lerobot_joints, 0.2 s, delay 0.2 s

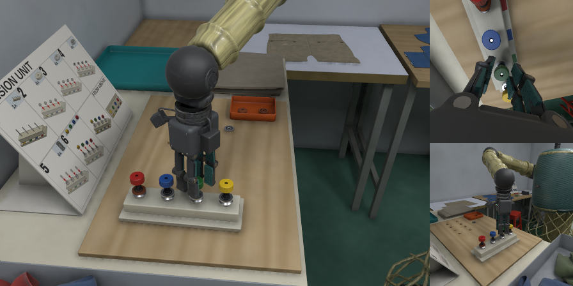R joints 103 -6 70 80 -73 -72 -86, 677 315 905, 0 0 -100, -22 -98 0, 36. Torso joints 630. Base. Camera 374 843 1426, 36 -73 -58, -90 -44 0
{"j1.pos": 102.7, "j2.pos": -6.0, "j3.pos": 69.8, "j4.pos": 80.4, "j5.pos": -73.2, "j6.pos": -71.6, "j7.pos": -85.9, "grip.pos": 32, "t1.pos": 629.8, "forward.pos": 0.0, "left.pos": 0.0, "turn_left.pos": 0.0}

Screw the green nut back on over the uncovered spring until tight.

{"j1.pos": 100.3, "j2.pos": -5.2, "j3.pos": 72.7, "j4.pos": 80.4, "j5.pos": -76.4, "j6.pos": -74.2, "j7.pos": -129.7, "grip.pos": 32, "t1.pos": 630.2, "forward.pos": 0.2, "left.pos": 0.0, "turn_left.pos": 0.0}
